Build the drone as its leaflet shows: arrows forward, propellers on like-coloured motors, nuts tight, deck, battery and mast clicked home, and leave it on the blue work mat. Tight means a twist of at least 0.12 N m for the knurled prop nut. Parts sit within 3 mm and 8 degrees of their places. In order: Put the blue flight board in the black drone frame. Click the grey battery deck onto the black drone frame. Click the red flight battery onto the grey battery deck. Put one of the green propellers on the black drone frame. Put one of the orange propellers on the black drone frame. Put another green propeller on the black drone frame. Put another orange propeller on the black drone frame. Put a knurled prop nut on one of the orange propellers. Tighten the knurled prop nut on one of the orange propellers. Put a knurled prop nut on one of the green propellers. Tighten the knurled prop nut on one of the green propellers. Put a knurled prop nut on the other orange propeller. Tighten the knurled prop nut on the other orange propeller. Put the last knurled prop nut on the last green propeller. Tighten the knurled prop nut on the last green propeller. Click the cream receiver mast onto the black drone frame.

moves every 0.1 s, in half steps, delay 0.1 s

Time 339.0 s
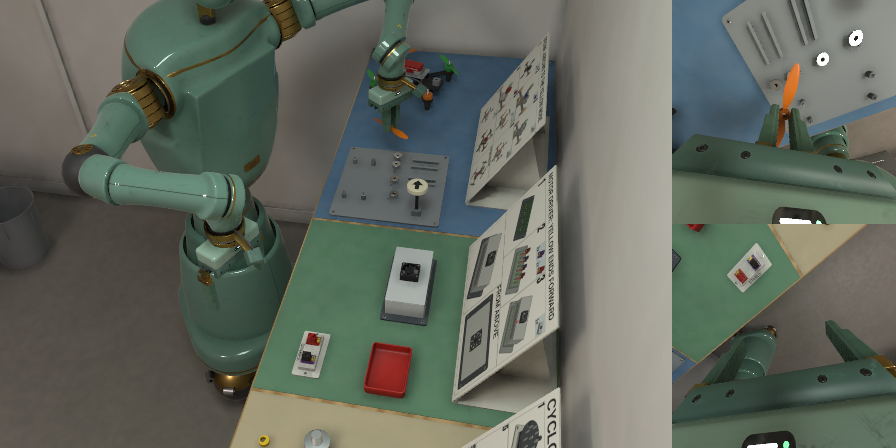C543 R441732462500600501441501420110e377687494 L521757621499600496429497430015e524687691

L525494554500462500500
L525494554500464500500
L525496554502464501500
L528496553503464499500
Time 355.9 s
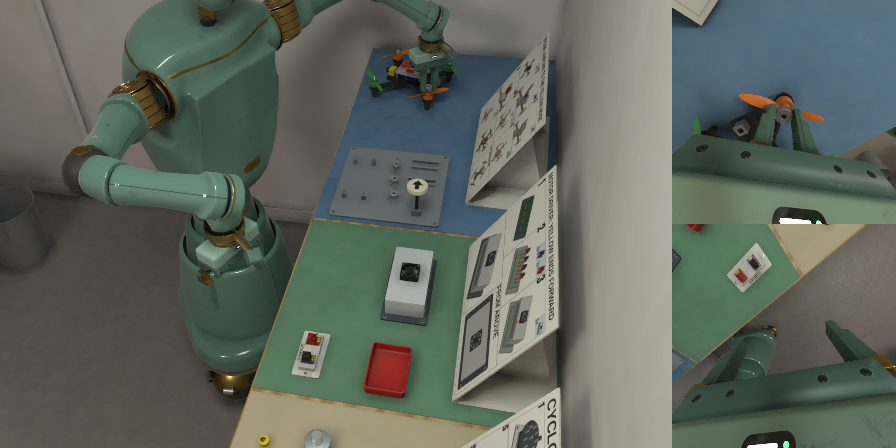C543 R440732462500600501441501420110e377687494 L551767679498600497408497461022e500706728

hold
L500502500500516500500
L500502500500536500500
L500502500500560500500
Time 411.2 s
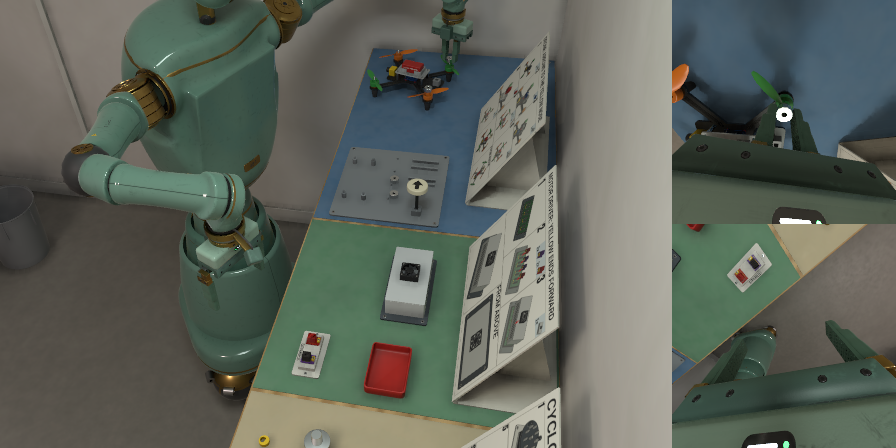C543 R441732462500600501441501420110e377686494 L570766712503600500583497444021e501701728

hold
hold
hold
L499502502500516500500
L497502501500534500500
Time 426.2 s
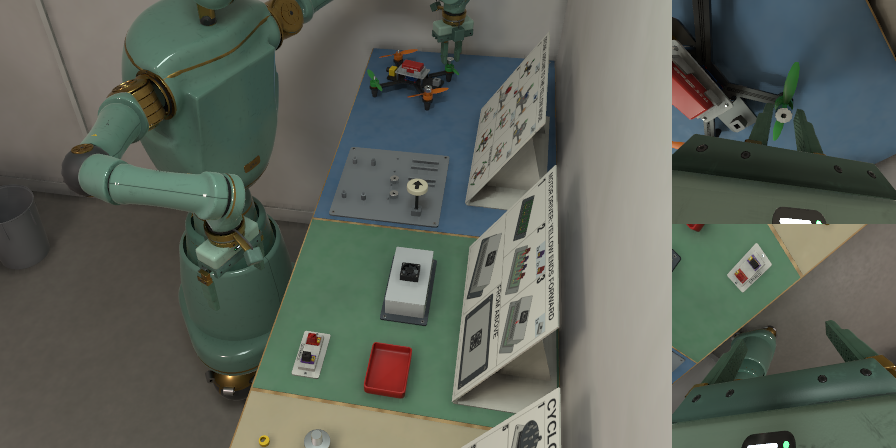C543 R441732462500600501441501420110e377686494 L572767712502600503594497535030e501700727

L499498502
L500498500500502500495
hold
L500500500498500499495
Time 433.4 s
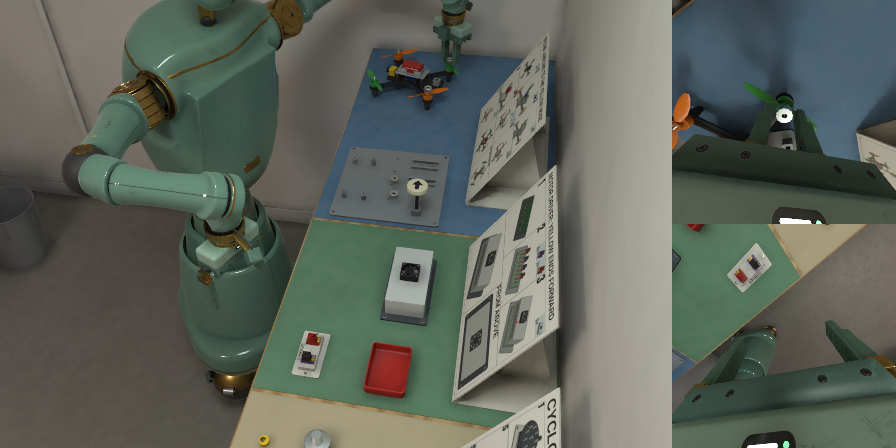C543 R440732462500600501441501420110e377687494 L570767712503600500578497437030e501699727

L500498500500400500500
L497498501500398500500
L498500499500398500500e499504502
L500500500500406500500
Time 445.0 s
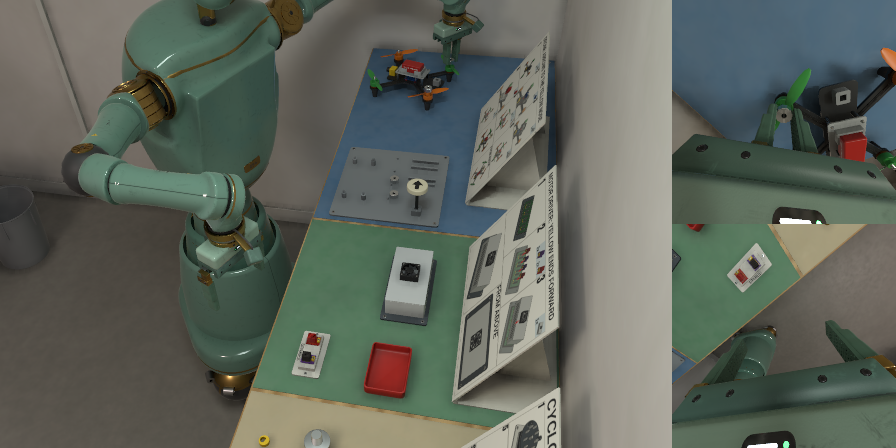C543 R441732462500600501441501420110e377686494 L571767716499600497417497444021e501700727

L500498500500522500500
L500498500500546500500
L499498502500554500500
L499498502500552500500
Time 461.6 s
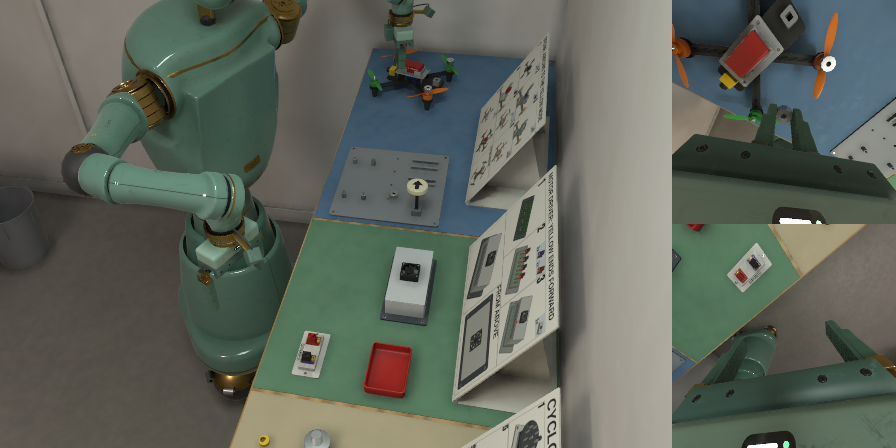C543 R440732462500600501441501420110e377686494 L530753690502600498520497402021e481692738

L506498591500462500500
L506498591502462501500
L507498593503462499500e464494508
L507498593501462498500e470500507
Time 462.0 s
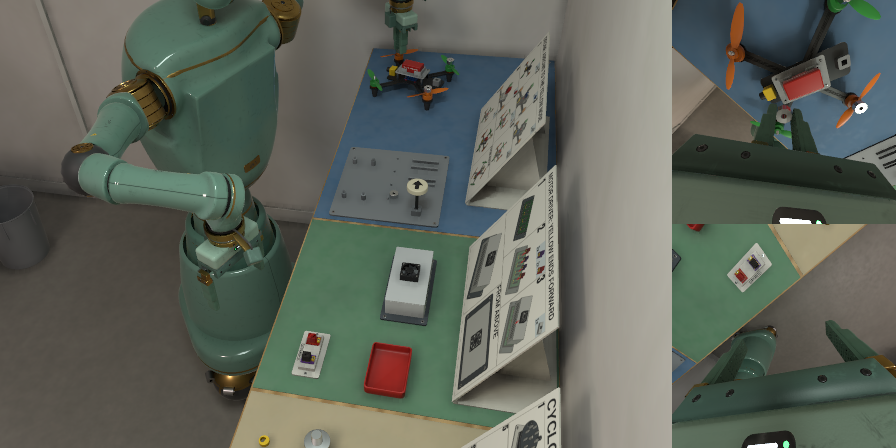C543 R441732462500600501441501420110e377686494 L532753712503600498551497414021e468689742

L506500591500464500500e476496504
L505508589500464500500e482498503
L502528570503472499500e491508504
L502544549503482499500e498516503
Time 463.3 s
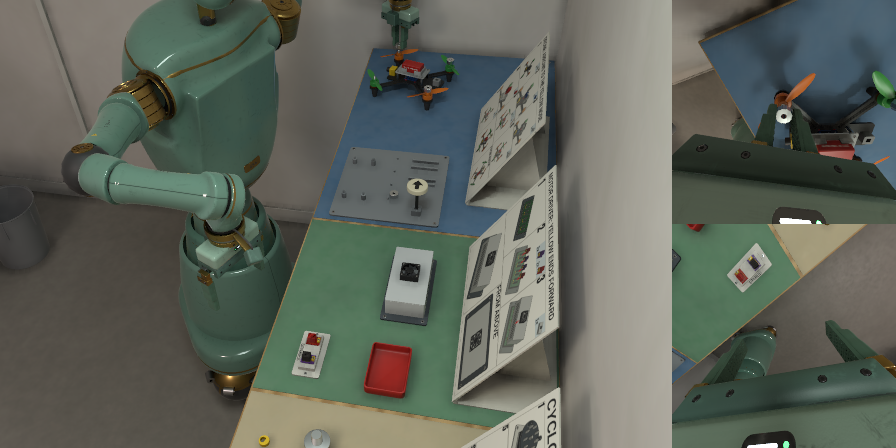C543 R441732462500600501441501420110e377686494 L533764733503600499573497432021e465692743

L499506502
L499506502
L499506502
L499506502
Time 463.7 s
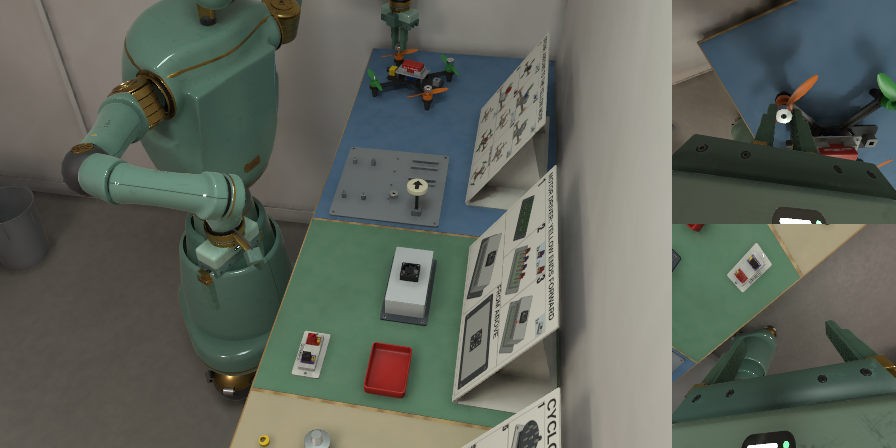C543 R441732462500600501441501420110e377686494 L533766733503600499574497432021e465692743

L500508500
hold
L499504502
hold
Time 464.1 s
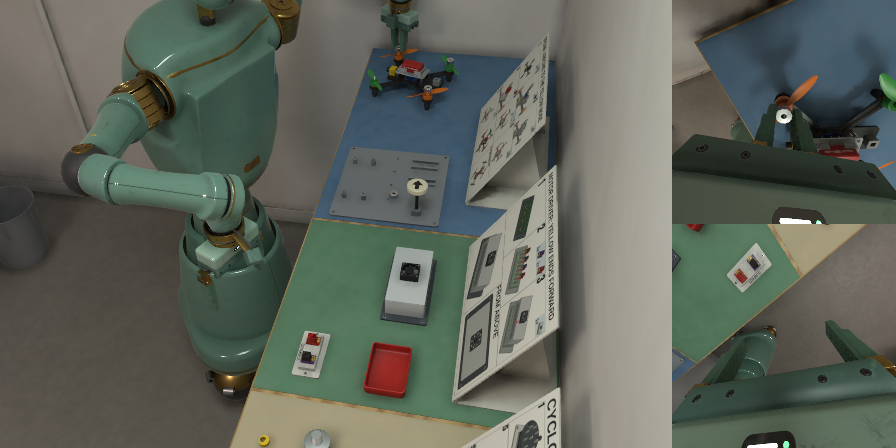C543 R440732462500600501441501420110e377686494 L533766733504600499573497432021e465693743

hold
L499502502500516500500
L499504502500536500500e496512502
L499504502500562500500
L499504502500586500500e495526504
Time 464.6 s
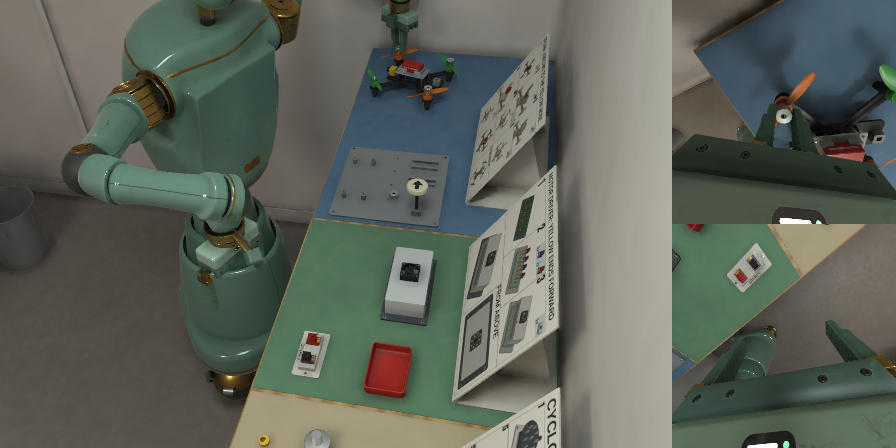C543 R440732461500600501441501420110e377686494 L533766733504600499565497424021e465694743

L499504502502596501500
L499504502502598501500e496528502
L499504502500600500500
L497504501500600500500e492528502
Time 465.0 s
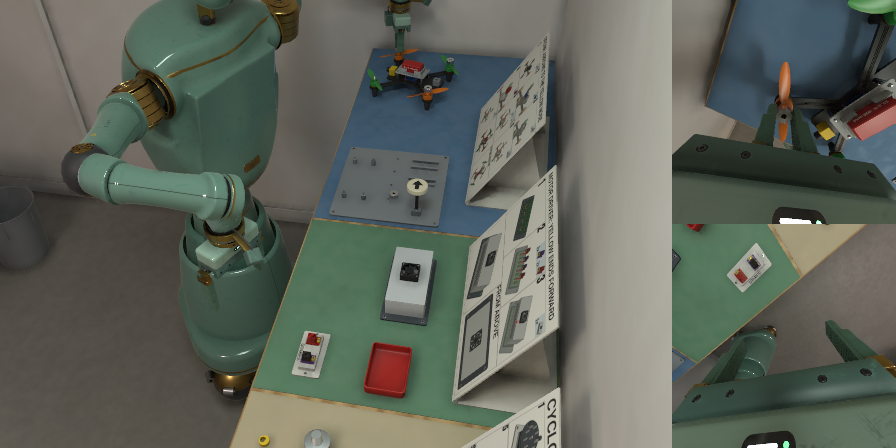C543 R440732462500600501441501420110e377686494 L532766735502600497503497400021e464699744

L497504501500598500500
L497502501500602500500e497528501
L497502501500600500500
L497502501500600500500e496528500
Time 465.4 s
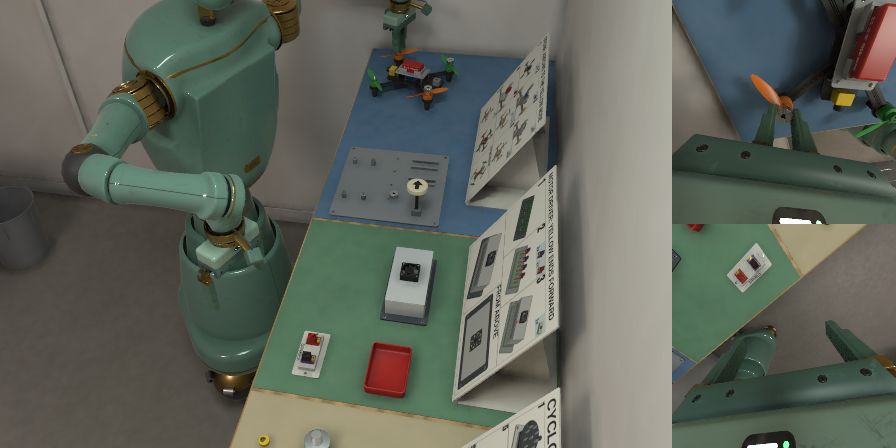C543 R441732462500600501441501419110e377686494 L533767736499600496428497431021e463705744

L497502501502600501500
L499502502502598501500e501528498
L499502502500600500500
L499502502500598500500e499528497
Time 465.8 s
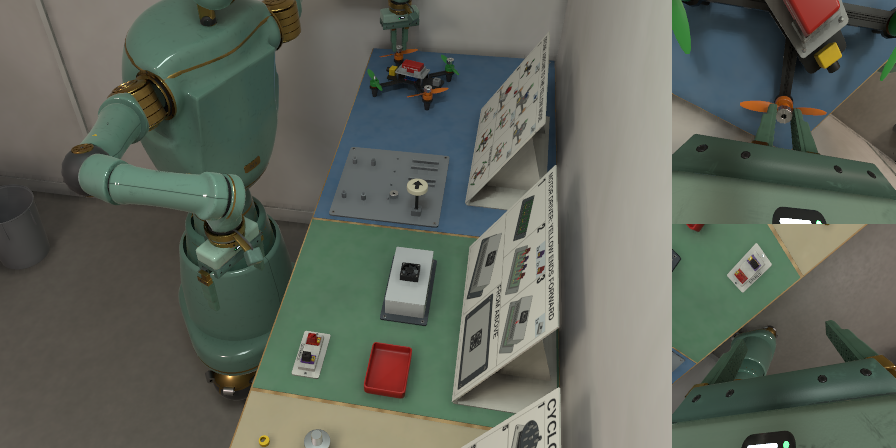C543 R441731462500600501441501420110e377686494 L535767737497600498400497497021e463711744

L499502502500598500500
L499502502500600500500e497532493
L499502502500598500500
L499502502500598500500e499530494
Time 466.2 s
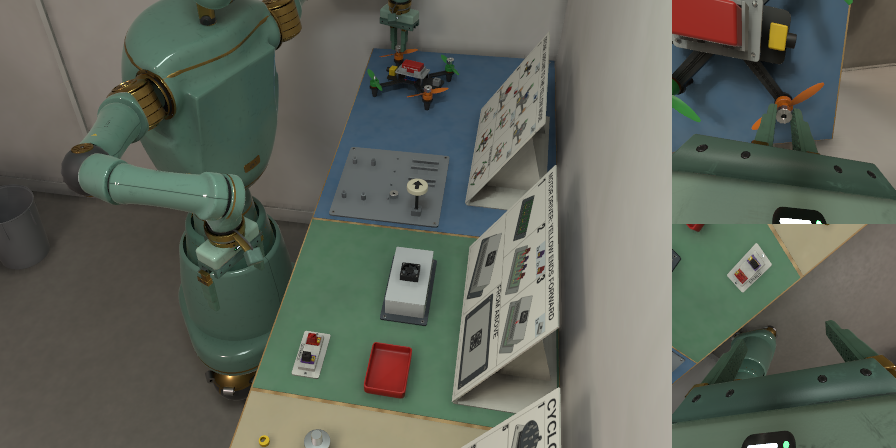C543 R440732462500600501441501420110e377686494 L536767736497600501425497566021e463717743

L499502502500598500500
L499502502500598500500e503532492
L499502502500598500500
L499502502500590500500e503528492
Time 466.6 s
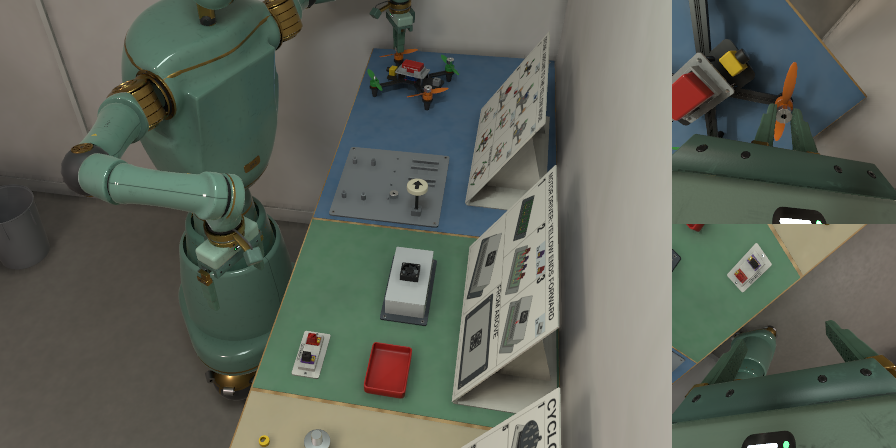C543 R440732462500600501441501420110e377686494 L536767735498600503489497599021e463723742

L499502502500558500500
hold
hold
hold
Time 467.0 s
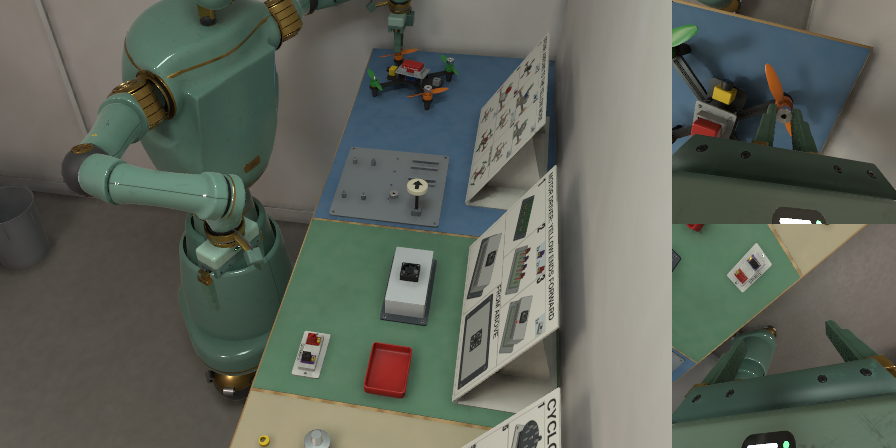C543 R440732462500600501441501419110e377686494 L536767734499600504523497597021e463725741

L499502502500538500500
L499502502500570500514e505524492
L499502502500552500509
L500502500498520499500
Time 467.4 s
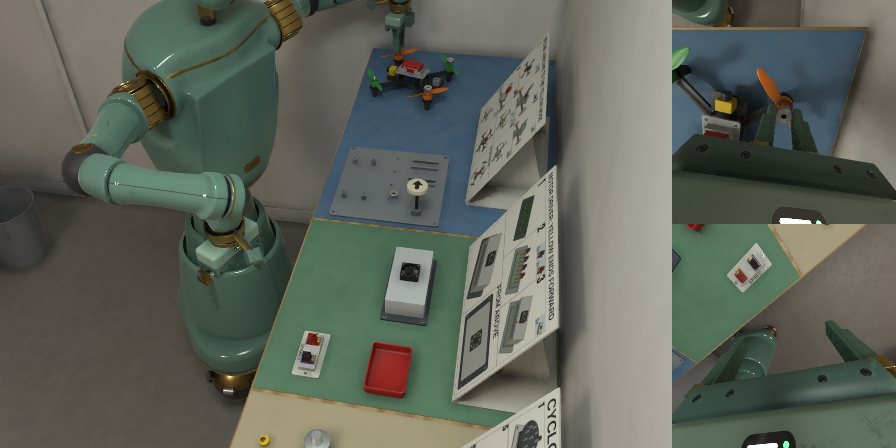C543 R441732462500600501441501420110e377686494 L536767733500600504552497585034e464728740

L500498500
L500498500500496500500
L500498500500484500500
L500500500500466500500
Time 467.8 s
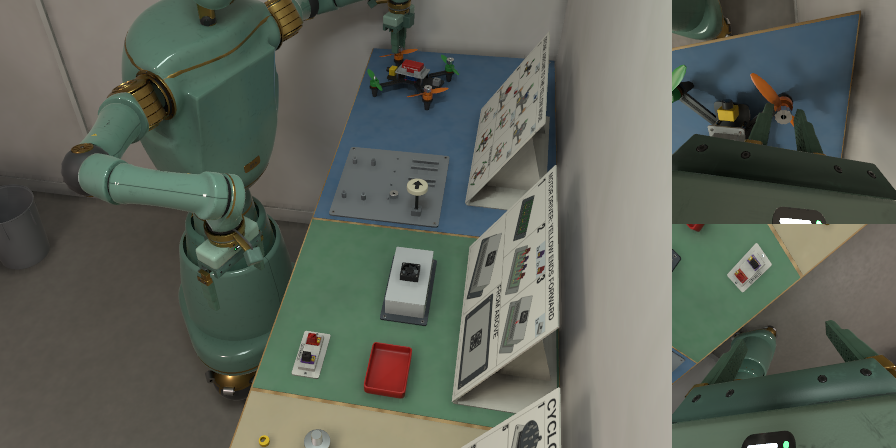C543 R441732462500600501441501420110e377686494 L536767733500600503553497585030e464728740

L500500500500436500500e498482506
L500500500500412500500
L500500500500402500500e495472508
L499498502500398500500e496476507
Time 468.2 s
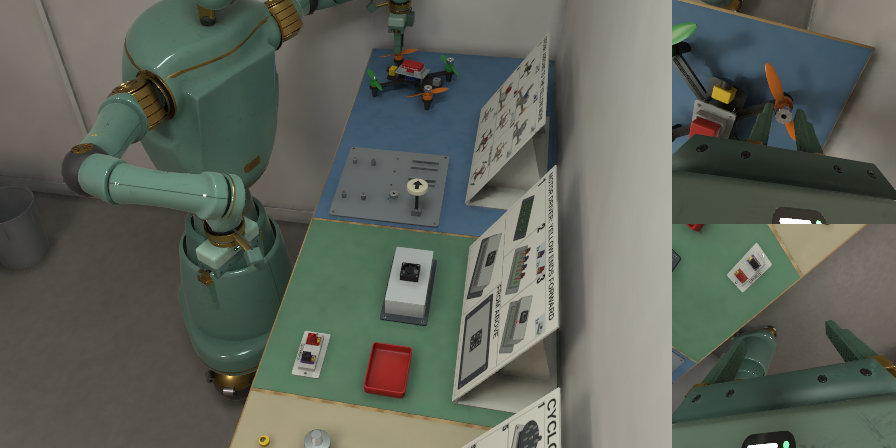C543 R441732462500600501441501419110e377686494 L537767734498600503504497600030e463723742

L500498500500398500500
L500500500500398500500e498474506
L500500500500400500500
L499498502500398500500e498474506
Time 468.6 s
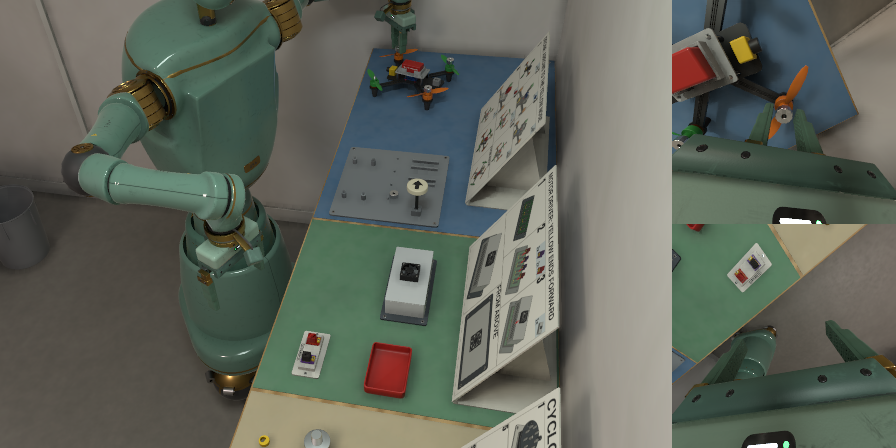C543 R441732462500600501441501420110e377686494 L536767736497600501434497575030e463717743

L498498499500398500500
L498498499500398500500e500470504
L500500500500400500500e503476502
L500500500500398500500
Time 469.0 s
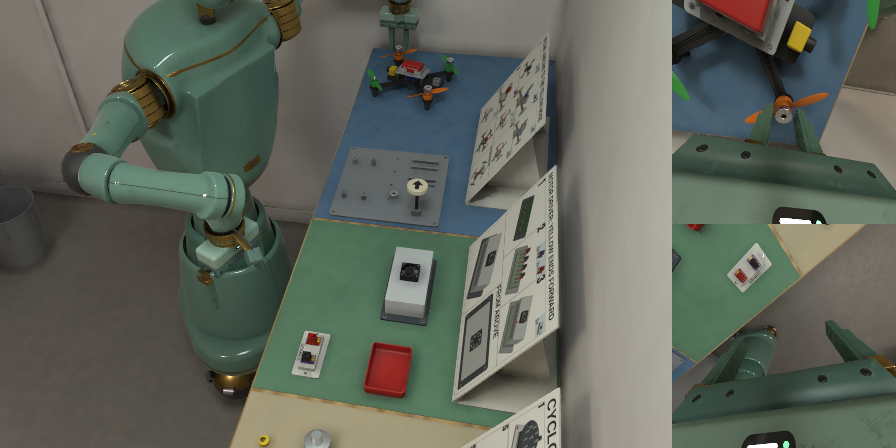C543 R441731462500600501441501419110e377686494 L535767737497600499400497508030e463711744

L500500500500398500500e499476502
L500498500500400500500
L499498502500400500500e504476500
L499500502500398500500
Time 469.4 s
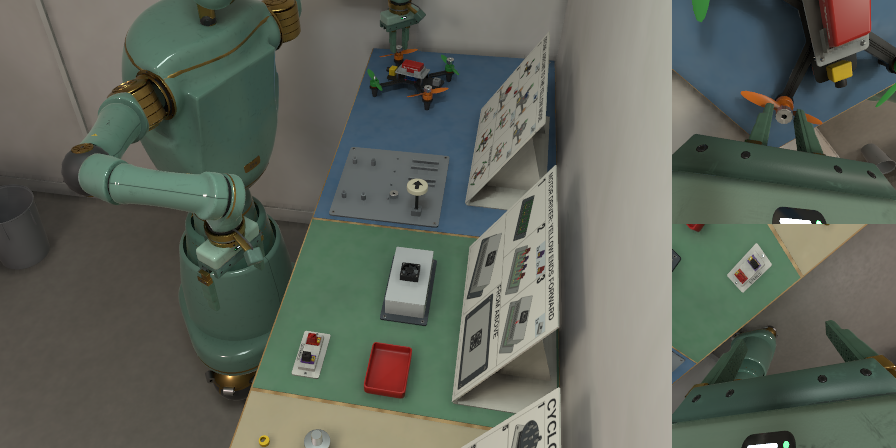C543 R441732462500600501441501420110e377686494 L533767737499600497417497444030e463706744

L500500500500400500500e500476500
L500500500500398500500
L500498500500398500500e501474498
L499498502498398499500
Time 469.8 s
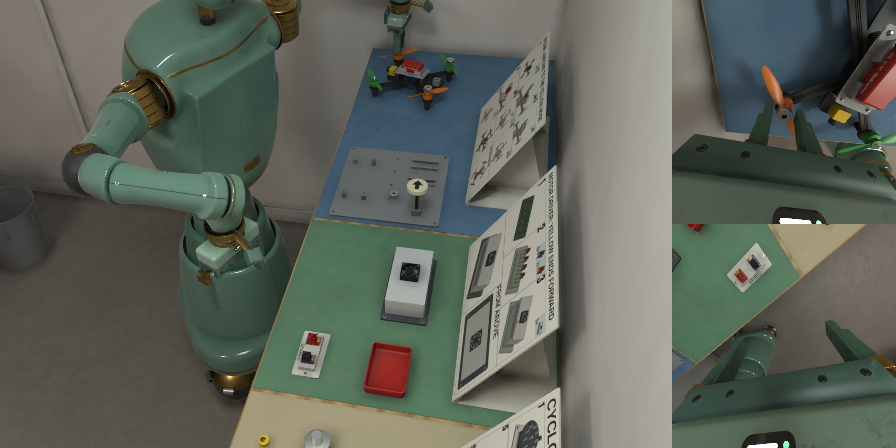C543 R441732462500600501441501420110e377686494 L532767735501600497489498401030e464699744

L497500501498398499500e501478498
L497498501500398500500
L500498500500398500500e507478497
L500500500500398500500
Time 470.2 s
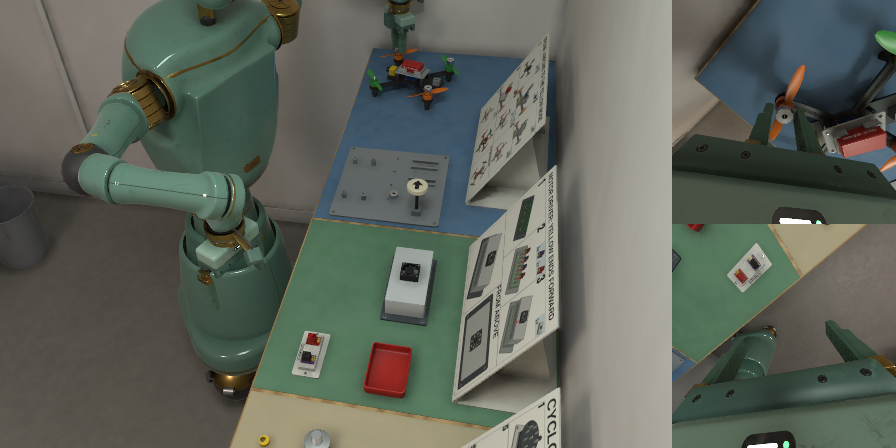C543 R440731462500600501441501420110e377686494 L532767734503600498552497415030e464695744

L500500500500398500500e508478495
L498500499500398500500
L500500500500398500500
L500498500500406500500e506476494
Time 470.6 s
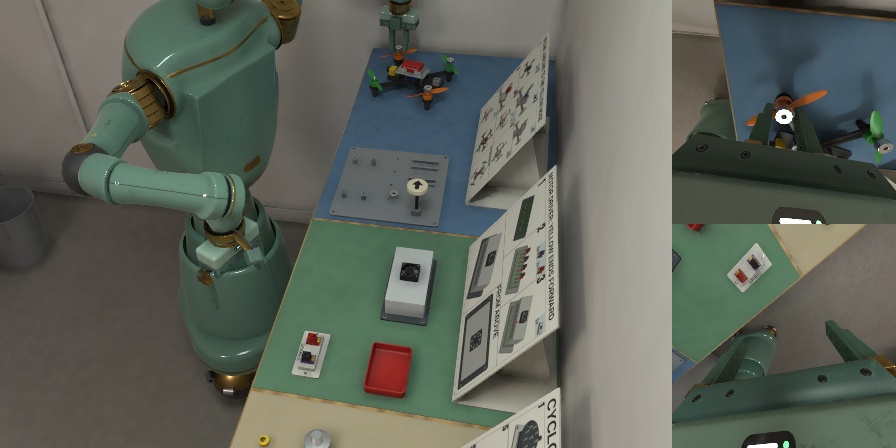C543 R441732462500600501441501420110e377686494 L534767732503600501599498484030e467687742

L500498500500440500500
hold
hold
L500500500501500498495
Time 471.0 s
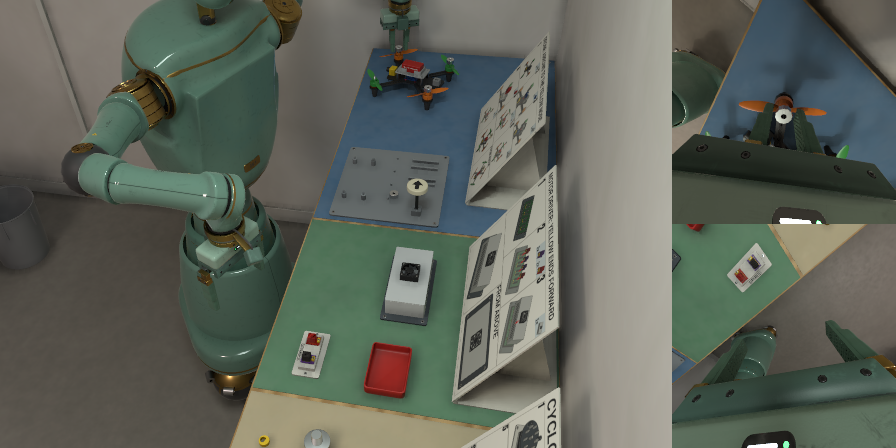C543 R441732462500600501441501420110e377686494 L535767732502600502598498520030e467686742

hold
L497500501500500500495
hold
L499498502500500500495
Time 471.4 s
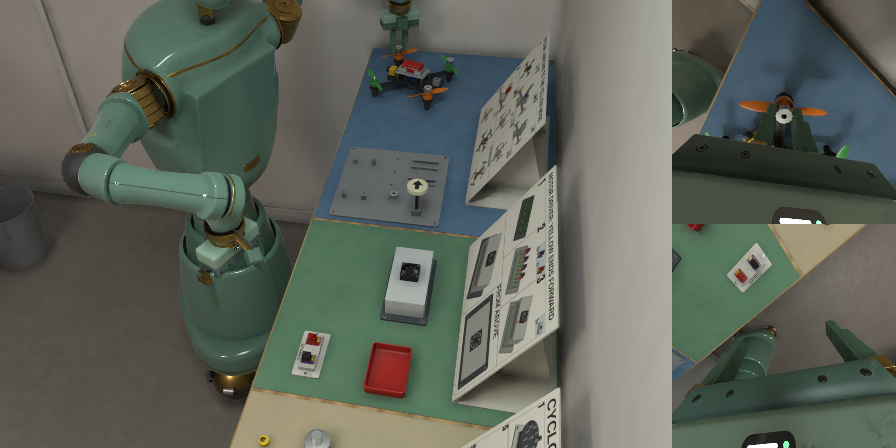C543 R441732462500600501441501420110e377686494 L535767732502600503598497521022e467686742

hold
L499500502500504500495
L499500502500516500500
L499500502500534500504
L499500502500562500500e492518505
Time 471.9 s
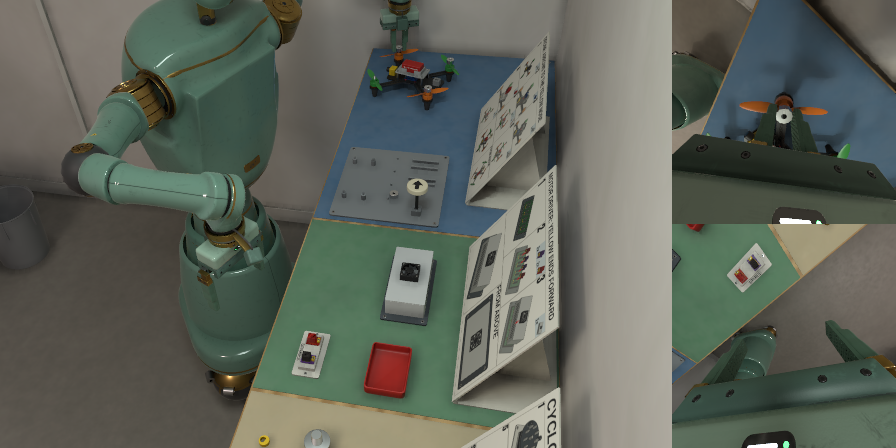C543 R441732462500600501441501420110e377686494 L534767732503600502599497512021e467687742

L499500502500588500500
L499500502500600500500e491528506
L499500502500602500500
L499500502500602500500e494528506
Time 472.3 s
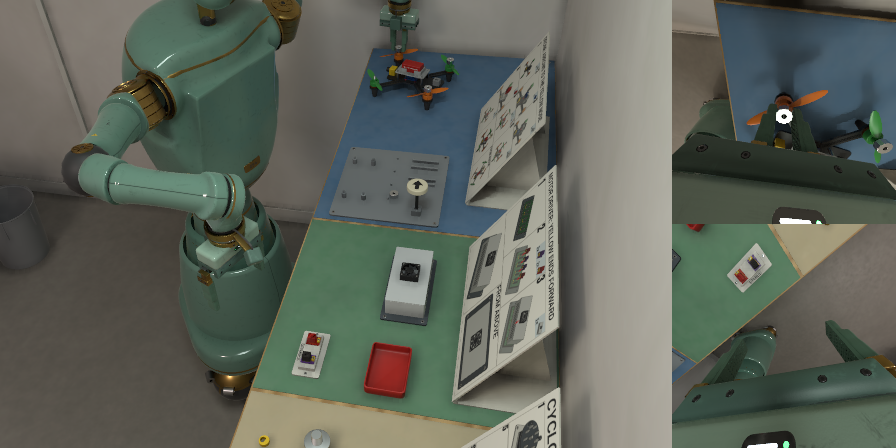C543 R441732462500600501441501419110e377686494 L533767733504600500586497449021e465692743

L499500502500600500500
L500500500500602500500e495528504
L500500500500604500500
L500500500500602500500e496528502
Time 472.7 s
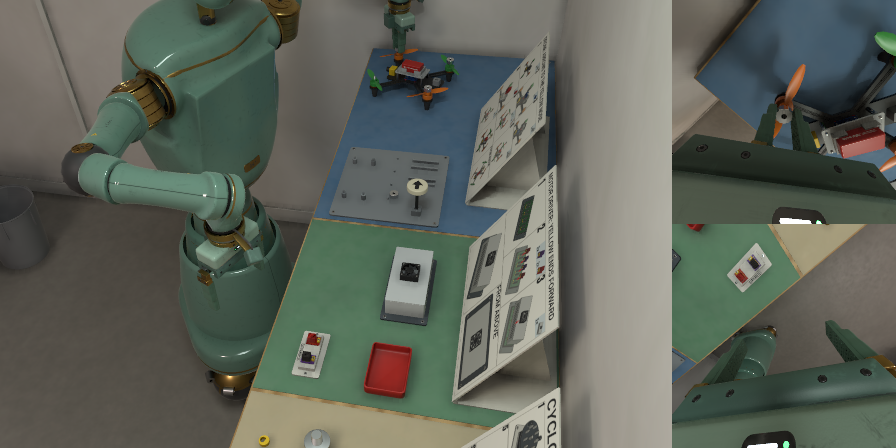C543 R441732462500600501441501420110e377686494 L532767734503600498527497404021e464698744

L500500500500600500500
L500498500500600500500e494528501
L500498500500602500500
L500500500500602500500e500528500
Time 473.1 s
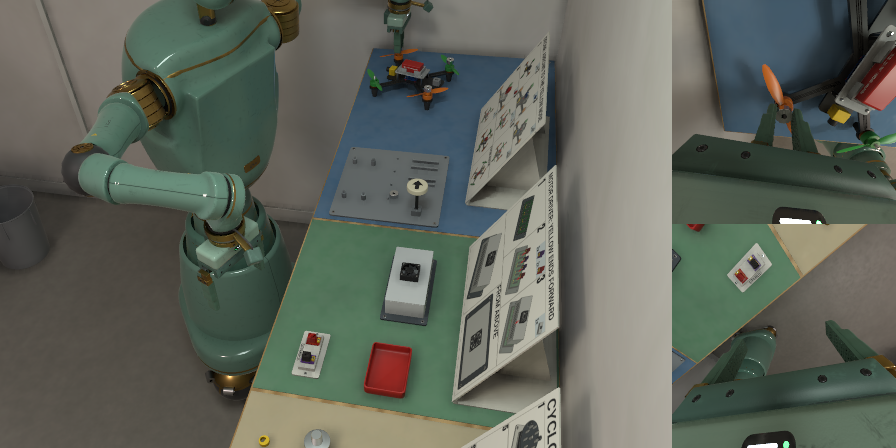C543 R441732462500600501441501419110e377686494 L532767736500600497452497412021e463703744

L497498501500600500500
L497498501500602500500e496528500
L500498500500602500500
L500498500500600500500e497528498
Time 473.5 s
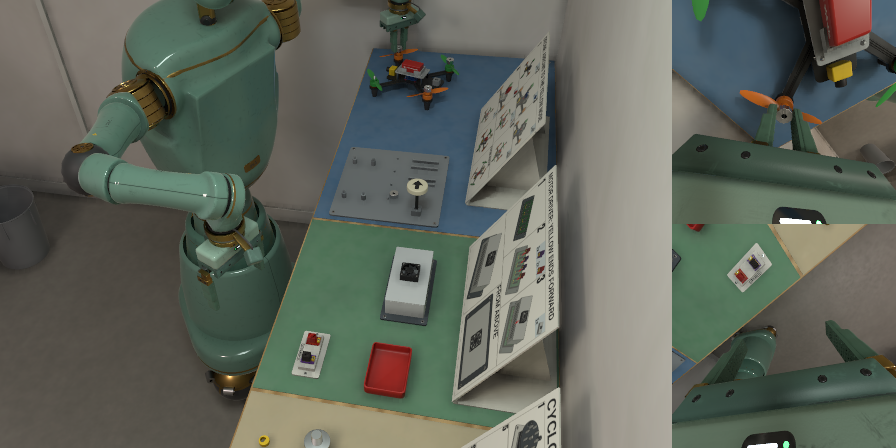C543 R441732462500600501441501420110e377686494 L534767737497600497405497470021e463709744

L500498500500602500500
L500498500500602500500e499528497
L500498500500602500500
L498498499498602499500e500526496
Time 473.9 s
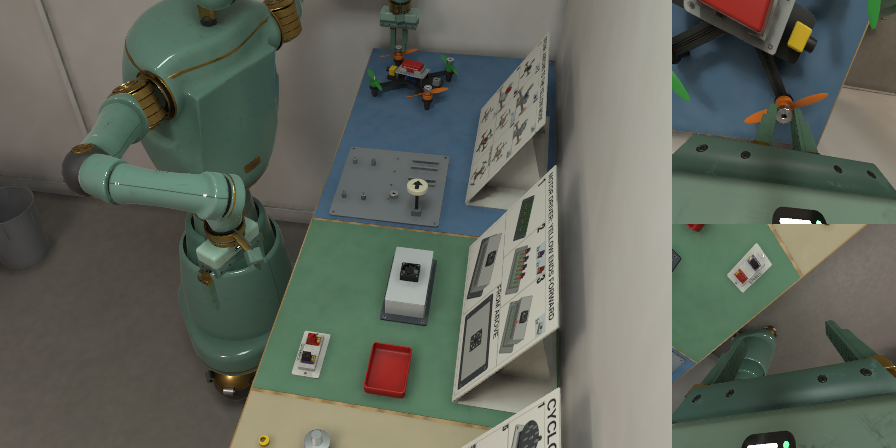C543 R441731462500600501441501420110e377686494 L536767737496600500410497543021e463715743

L498498499498602499500e502532494
L498498499500600500500
L500498500500600500500e502526494
L500500500500602500500
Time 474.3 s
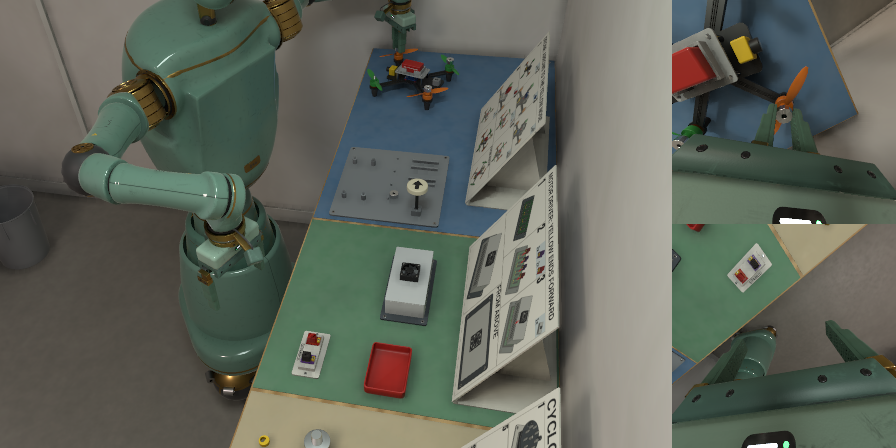C543 R441731462500600501441501420110e377686494 L536767735497600502466497594021e463721742

L500498500500602500500e504534490
L500498500500602500500
L500498500498594499500e504528490
L498498499498558499500
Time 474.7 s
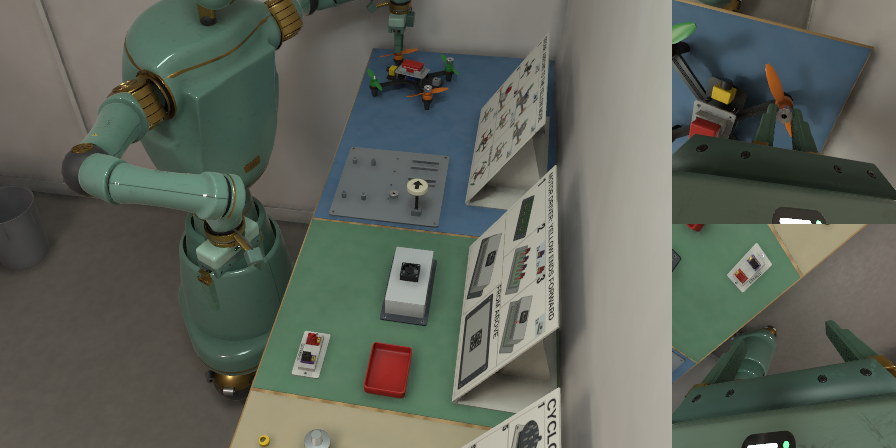C543 R441732462500600501441501419110e377686494 L536767734500600504540497592021e464727740

L498498499500520500500
hold
hold
hold
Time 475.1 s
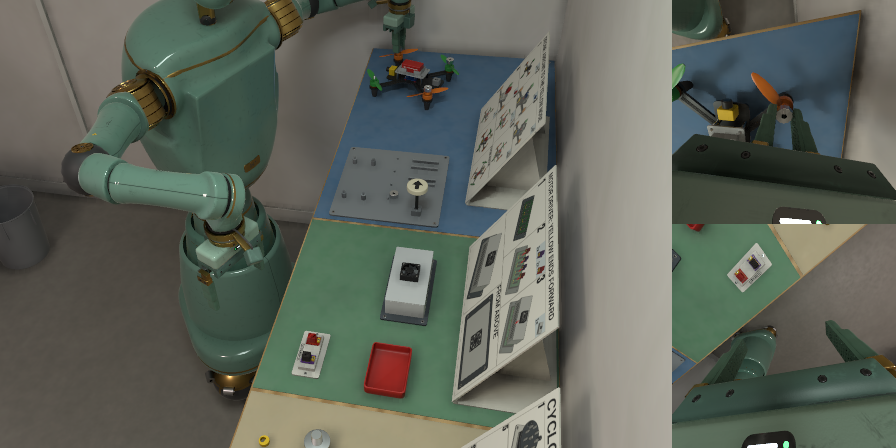C543 R441732462500600501441501420110e377686494 L536767733500600504555497584021e464728740

hold
hold
L501498498
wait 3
L498498499500500500515
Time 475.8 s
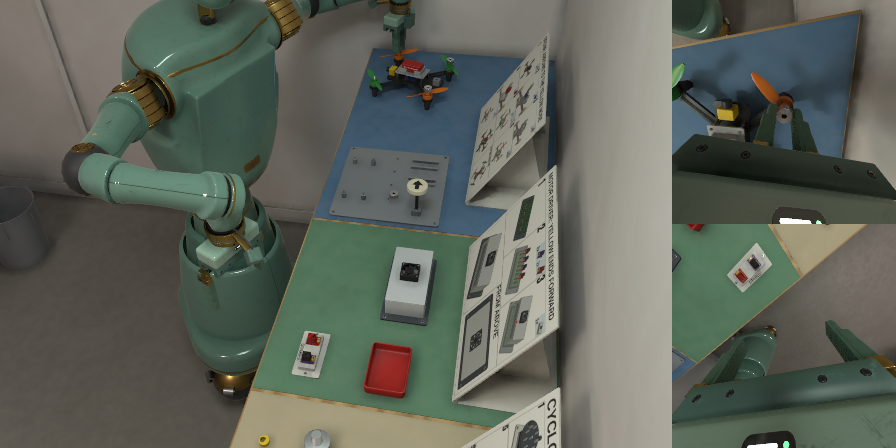C543 R441732462500600501441501419110e377686494 L536767733500600504555497584021e464728740

L498498499500500500509
hold
L500498500
L500500500500492500500
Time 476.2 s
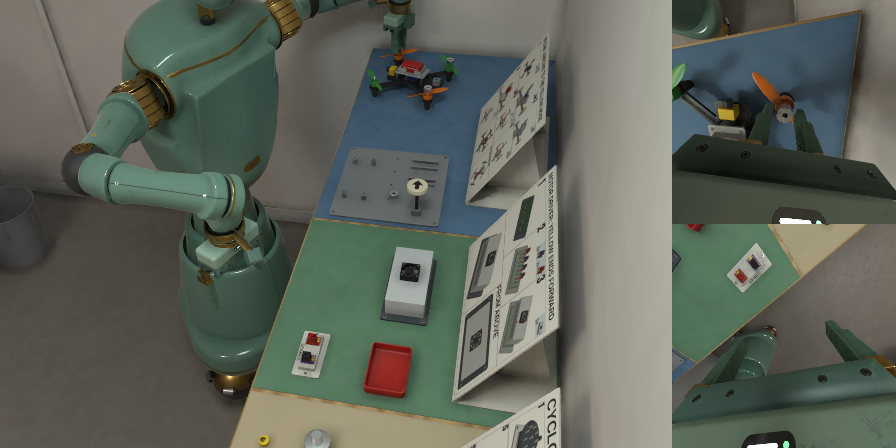C543 R440732462500600501441501420110e377686494 L536767733500600504555497584030e464728740

L499500502500478500500
L499500502500452500500e498492503
L499500502500422500500
L500500500498404499500e495474508
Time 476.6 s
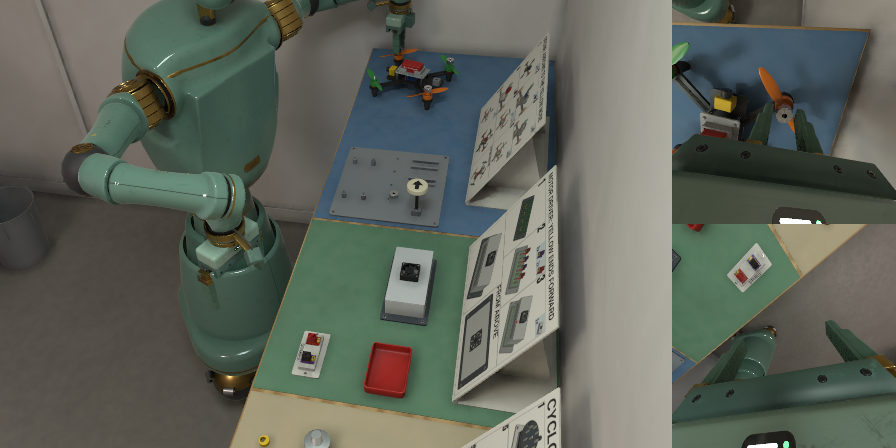C543 R441732462500600501441501420110e377686494 L537767734499600503523497597030e464725741

L500498500500398500500
L497498501500398500500e497470508
L498498499500398500500
L500500500500400500500e500478504
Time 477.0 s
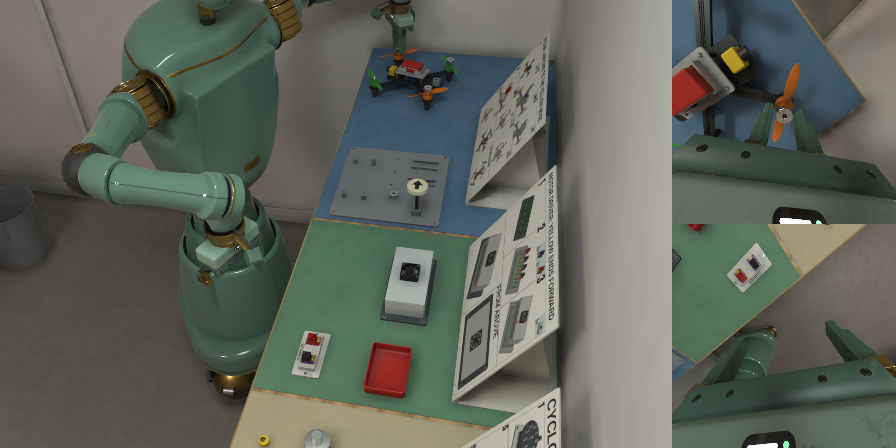C543 R441732462500600501441501420110e377686494 L536767735497600502449497586030e463718743

L500500500500400500500
L499500502500398500500e498478503
L499498502500398500500
L500498500500400500500e498476503
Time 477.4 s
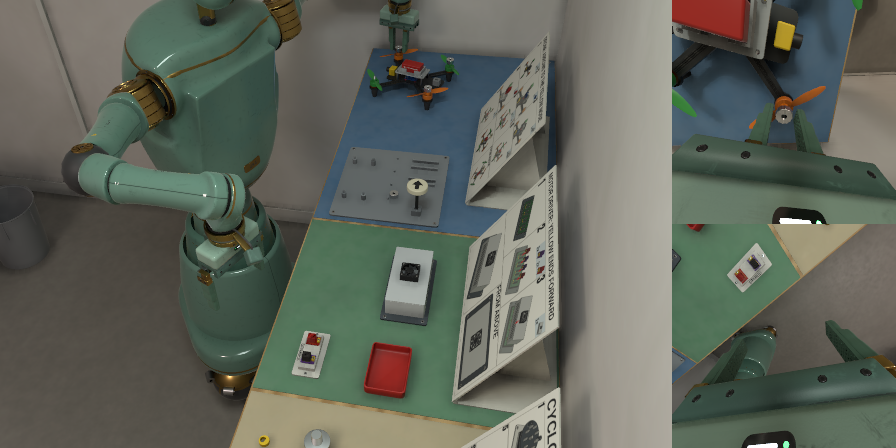C543 R441732462500600501441501420110e377686494 L535767737497600499404497526030e463713744

L500498500500400500500
L500500500500400500500e503472502
L500500500500398500500
L500500500500398500500e504476500
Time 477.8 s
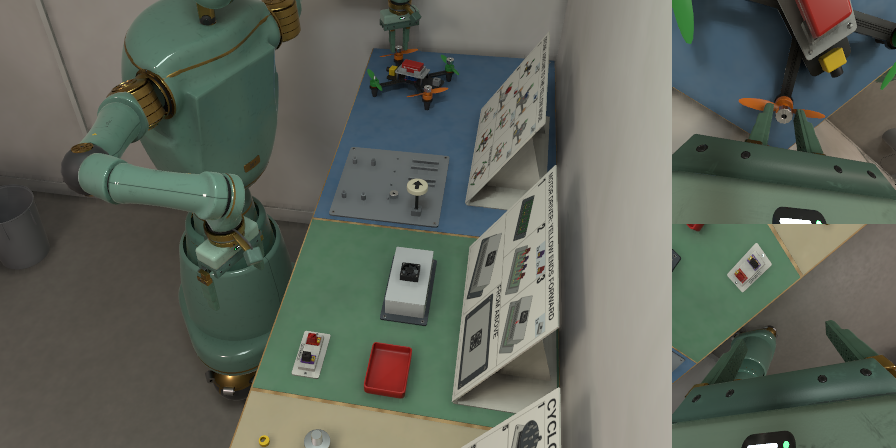C543 R441732462500600501441501420110e377686494 L534767737498600497412497452030e463706744

L497500501500398500500
L499498502500398500500e500476500
L500498500500400500500
L500500500500398500500e506476499
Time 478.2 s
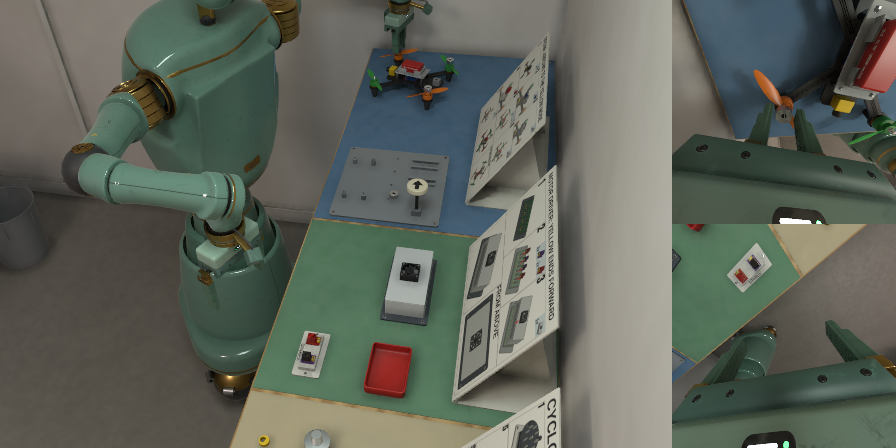C543 R441732462500600501441501420110e377686494 L532767735501600497469497405030e464701744

L498500499500398500500
L500498500500400500500e501478498
L499498502500398500500
L500500500500398500500e502476497
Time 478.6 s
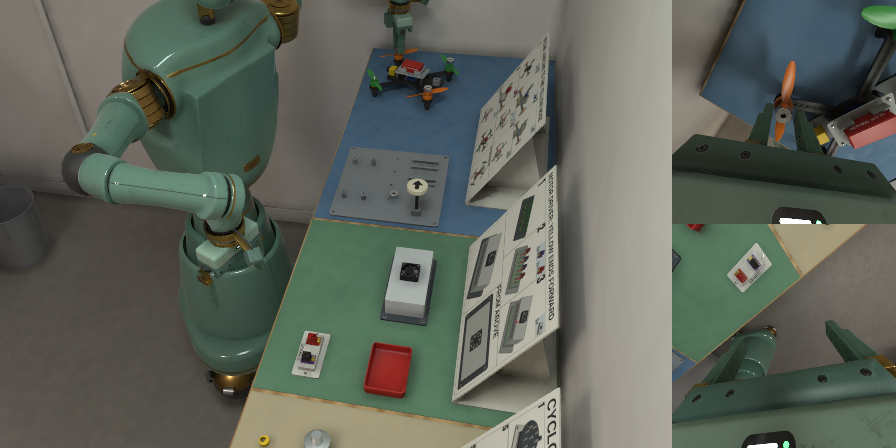C543 R441732462500600501441501420110e377686494 L532767734502600498544498410030e465695744

L498500499500398500500
L498498499500398500500e505476496
L499498502501398498500
L499500502501400498500
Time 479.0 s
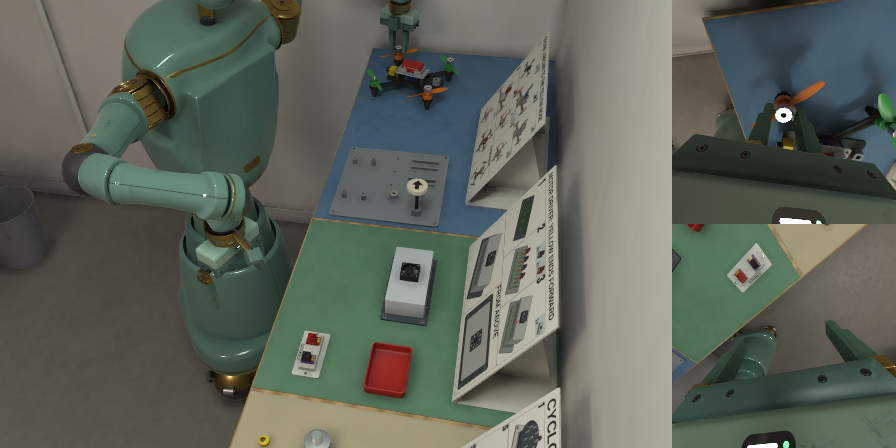C543 R440732462500600501441501420110e377686494 L533767732503600501594498466030e466690743

L500500500498398499500e506476494
L500500500498420499500
L500498500500462500500
L498498499500492500500
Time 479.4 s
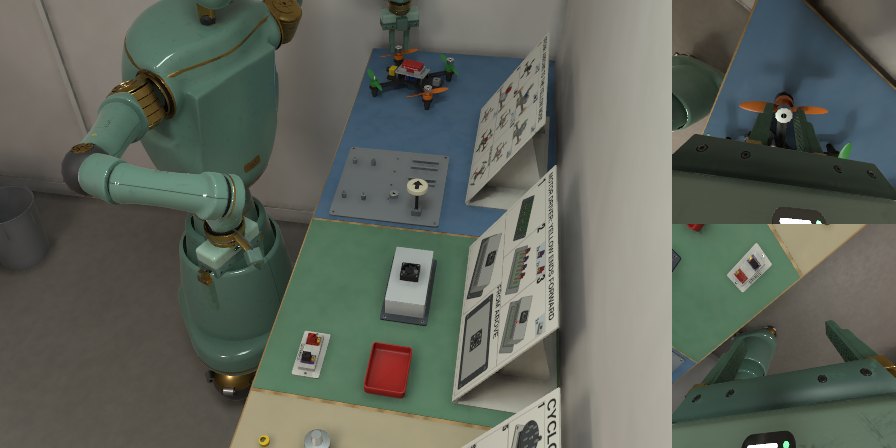C543 R441732462500600501441501420110e377686494 L535767732502600502598497519030e467686742

hold
L499500502500500500495
hold
L500500500500500500495
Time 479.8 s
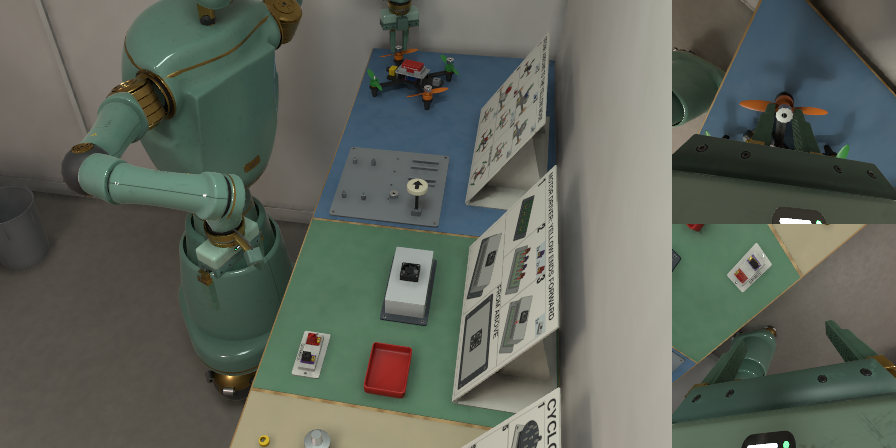C543 R441732462500600501441501420110e377686494 L535767732502600502598497521025e467686742

hold
L500498500500502500495
hold
L500500500500508500495
